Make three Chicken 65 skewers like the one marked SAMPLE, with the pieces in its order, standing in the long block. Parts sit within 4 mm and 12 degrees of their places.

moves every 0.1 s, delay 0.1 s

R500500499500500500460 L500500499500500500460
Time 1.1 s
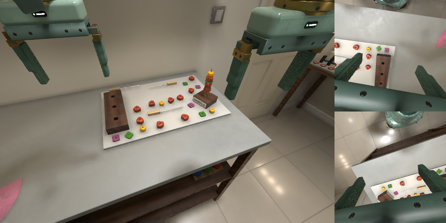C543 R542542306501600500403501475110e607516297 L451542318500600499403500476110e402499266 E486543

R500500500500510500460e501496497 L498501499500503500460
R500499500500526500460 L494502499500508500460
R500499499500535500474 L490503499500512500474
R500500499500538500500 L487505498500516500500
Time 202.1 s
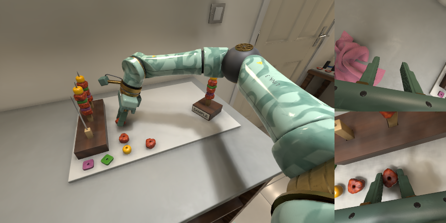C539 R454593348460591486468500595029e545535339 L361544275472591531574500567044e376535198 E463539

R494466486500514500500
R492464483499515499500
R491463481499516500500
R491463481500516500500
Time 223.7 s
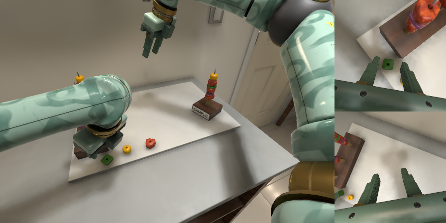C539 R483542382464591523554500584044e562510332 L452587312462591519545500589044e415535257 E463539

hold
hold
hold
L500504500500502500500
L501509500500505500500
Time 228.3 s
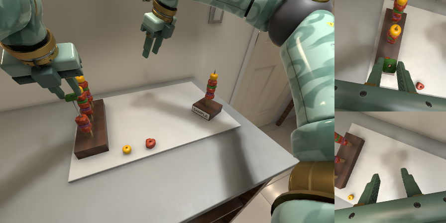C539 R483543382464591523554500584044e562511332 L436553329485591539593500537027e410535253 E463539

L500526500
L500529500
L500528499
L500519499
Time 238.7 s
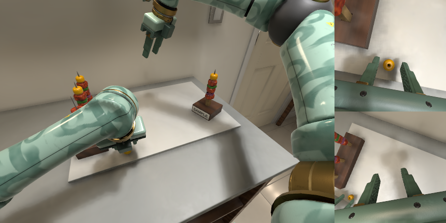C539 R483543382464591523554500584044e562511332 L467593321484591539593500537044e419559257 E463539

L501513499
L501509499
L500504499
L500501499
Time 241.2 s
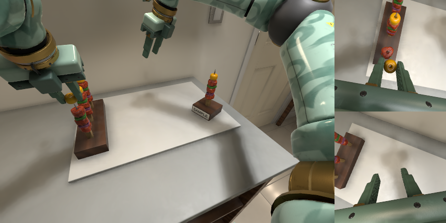C539 R483543382464591523554500584044e562511332 L440551323485591539593500537025e407533251 E463539

hold
hold
hold
hold
L497500507
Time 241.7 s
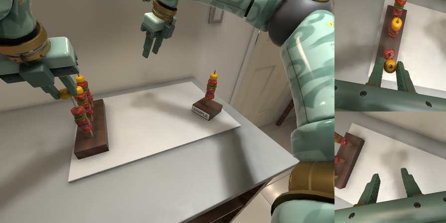C539 R483543382464591523554500584044e562511332 L438548323485591539593500537025e407531251 E463539

L495500514
L495502514
L496503509e506508505
L498504504
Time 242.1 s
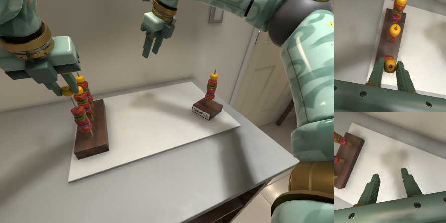C539 R483543382464591523554500584044e562511331 L436549328485591539593500537025e410533253 E463539

L500506501
L500508500
L500511500
L500517500
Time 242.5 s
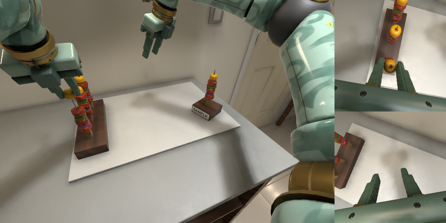C539 R483543382464591523554500584044e562511332 L436553329485591539593500537025e410536254 E463539

L500521499
L500517499
L500509499500500500519
L500503499
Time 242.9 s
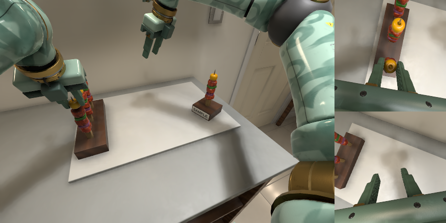C539 R483543382464591523554500584044e562511332 L436561329485591539593500537026e409542253 E463539

hold
hold
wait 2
L500487494
L497474487500501500500
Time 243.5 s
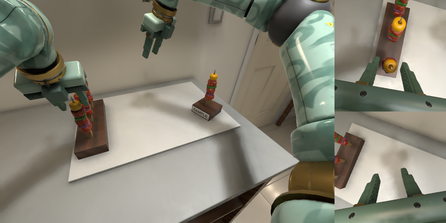C539 R483543382464591523554500584044e562511332 L436561329485591539593500537044e409543253 E463539

L488466479
L476466473500501500500
L465472471
L459479471500501500500e473493473
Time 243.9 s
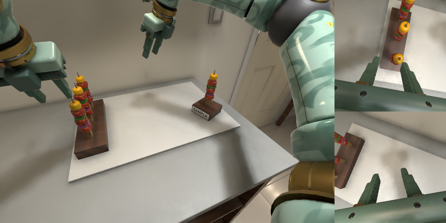C539 R483543382464591523554500584044e562511332 L430548321485590540593500536044e402533247 E463539

L455485472e473500471
L453490473499501500500e475503471
L452494475499501500500
L451496476500501500500
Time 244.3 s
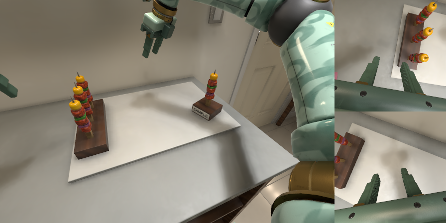C539 R483542382464591523554500584044e562511332 L411541309486590540594500534044e391532235 E463539

L450498476500501500500
L451500476499501500500
L452501477499501501500e487505473
L451502478500501501500e489507475
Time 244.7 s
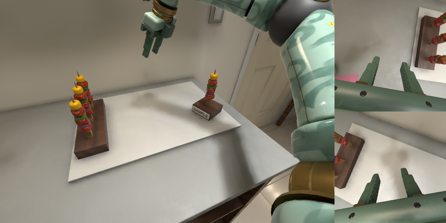C539 R483542382464591523554500584044e562510332 L390540299487591540595499532044e383536223 E463539

L451502478
L451504479500501500500
L454504481
L460504483
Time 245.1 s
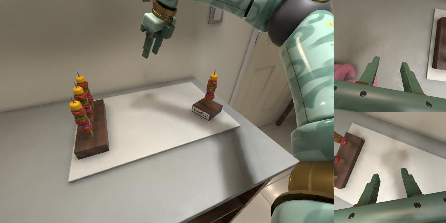C539 R483543382464591523554500584044e562511332 L368542289487591540595500530044e379540213 E463539

L470502487500500501500
L481501491
L491500496
L498500499
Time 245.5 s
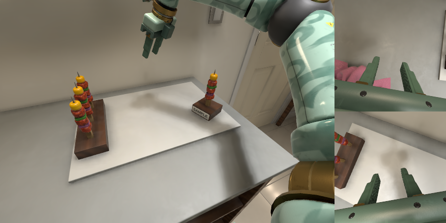C539 R483543382464591523554500584044e562511332 L354544283488591540595500530044e378542210 E463539

L500500500500500500500
hold
L501499499
hold
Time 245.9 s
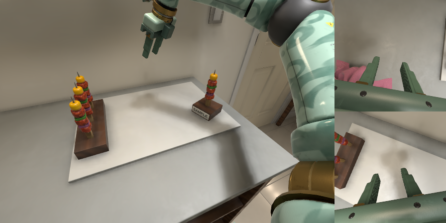C539 R483543382464591523554500584044e562511332 L353544283488591540595500530044e378542210 E463539

hold
hold
hold
hold
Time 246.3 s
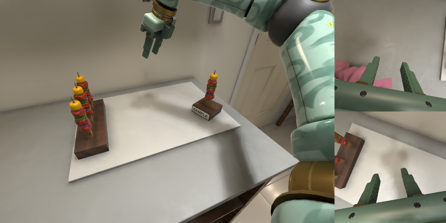C539 R483543382464591523554500584044e562511332 L353544283487591540595500530044e378542210 E463539

hold
hold
hold
hold
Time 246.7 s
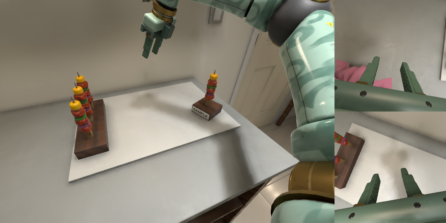C539 R483543382464591523554500584044e562511332 L353544283487591540595500530044e378542210 E463539

done
